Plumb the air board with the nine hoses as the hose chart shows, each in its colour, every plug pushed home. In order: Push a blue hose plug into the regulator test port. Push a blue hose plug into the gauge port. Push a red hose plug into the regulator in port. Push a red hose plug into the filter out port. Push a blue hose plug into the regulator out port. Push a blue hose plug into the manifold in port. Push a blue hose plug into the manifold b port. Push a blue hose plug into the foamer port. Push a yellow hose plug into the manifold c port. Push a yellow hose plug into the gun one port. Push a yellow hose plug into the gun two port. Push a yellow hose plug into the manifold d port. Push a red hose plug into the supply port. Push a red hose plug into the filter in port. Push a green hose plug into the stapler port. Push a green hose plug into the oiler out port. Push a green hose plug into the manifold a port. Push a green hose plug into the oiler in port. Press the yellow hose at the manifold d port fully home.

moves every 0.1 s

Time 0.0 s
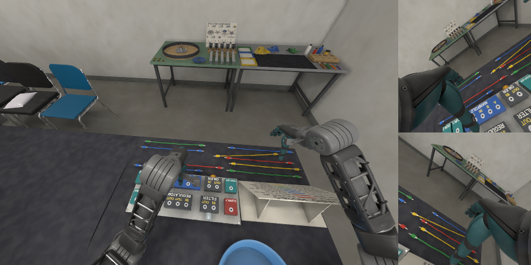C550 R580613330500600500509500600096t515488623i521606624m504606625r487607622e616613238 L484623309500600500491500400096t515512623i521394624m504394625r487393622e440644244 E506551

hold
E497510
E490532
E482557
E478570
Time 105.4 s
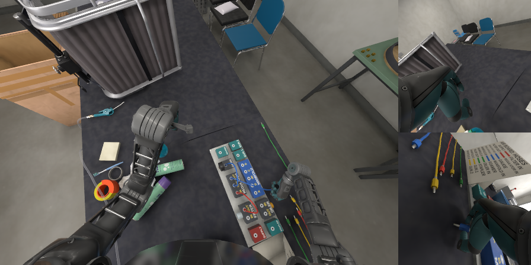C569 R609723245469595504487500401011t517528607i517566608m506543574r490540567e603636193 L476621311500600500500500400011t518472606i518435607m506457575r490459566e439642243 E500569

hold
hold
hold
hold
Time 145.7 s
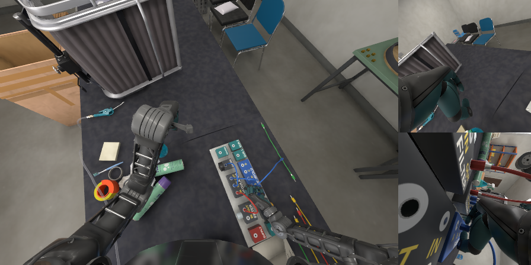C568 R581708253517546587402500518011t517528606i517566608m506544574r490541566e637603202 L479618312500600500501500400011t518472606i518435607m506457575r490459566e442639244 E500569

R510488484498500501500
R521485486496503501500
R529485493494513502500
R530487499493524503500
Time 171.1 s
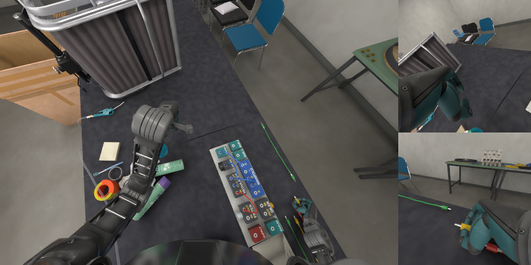C569 R639717232480587546592500540002t518534606i518558608m506545563r490541557e591612147 L476621311500600500500500400011t518472606i518435607m506457575r490459566e439642243 E500569

hold
Rr500501499
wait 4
R499496506
R498492515e515493502
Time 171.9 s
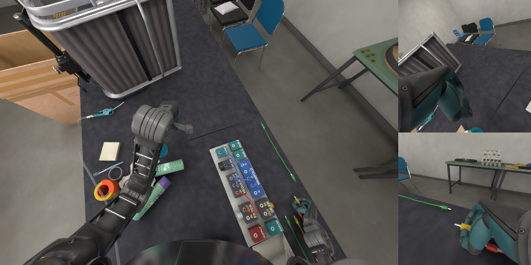C569 R639717232480587546592500540002t518534606i518558608m506545563r490543555e591612147 L476621311500600500500500400011t518472606i518435607m506457575r490459566e439642243 E500569

R496490527e525491507
R495490537
R490491550
R486492559
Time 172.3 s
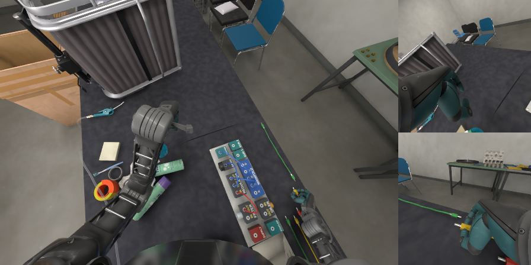C568 R640710248480587546592500540002t518534606i518558608m506545563r490543555e606607154 L479618312500600500501500400011t518472606i518435607m506457575r490459566e442639244 E500569

R485491564e536506537
R487491563e534507541
R488491563e530509544
R488491563499500500500e524511547
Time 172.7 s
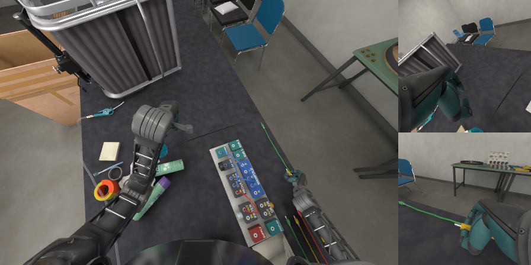C568 R635707271480587546592500540002t518534606i518558608m506545563r490543555e619611170 L479618312500600500501500400011t518472606i518435607m506457575r490459566e442639244 E500569

R487491564497500499500e520512550
R486491564495500498500t500510495i502489494e515513553
R484491564494499497500t500512494i502488493e508516554
R482490563494499497500t501513493i503486492e500519554
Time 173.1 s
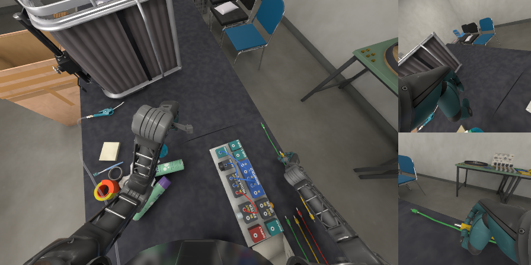C569 R625706298483590541592500540002t517534606i518557608m506545563r490543555e622619190 L476621311500600500500500400011t518472606i518435607m506457575r490459566e439642243 E500569

R481491562493500497500t501515492i503485491e493521555
R480491562492500497500t502517491i504483490
R479490563491500497500t502517490i504483489
R478490562491500496500
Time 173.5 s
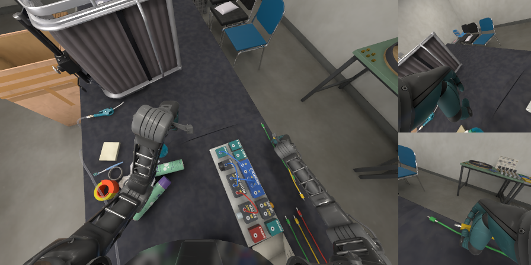C568 R620700325486594531592500540001t516534606i518557608m506545563r490543555e620625214 L479618312500600500501500400011t518472606i518435607m506457575r490459566e442639244 E500569

R475490560490500496500
R473490558488500495500
R470491557486501494500
R468492552483502493500
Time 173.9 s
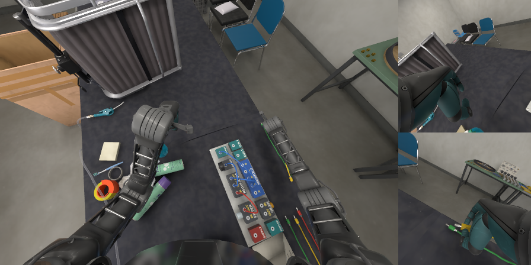C568 R610697348493599515592500540001t516535605i518557608m506545563r490543555e604629242 L479618312500600500501500400011t518472606i518435607m506457575r490459566e442639244 E500569

R464492538481506492500
R463492522479509492500
R464494500477512492500
R466497480476513493500e455473538
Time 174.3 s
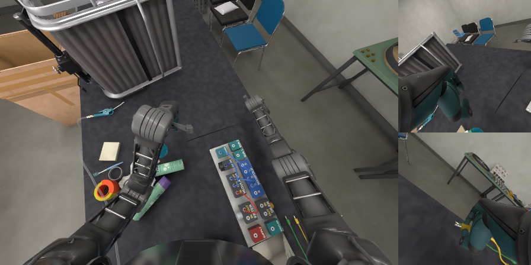C568 R595694356503599486596501529001t516535605i518557608m506545563r490543555e581620268 L479618312500600500501500400011t518472606i518435607m506457575r490459566e442639243 E500569

R471500463477514494500e470485519
R478502453479514495500e482498505
R480504447480513497500
R481505446481512498500
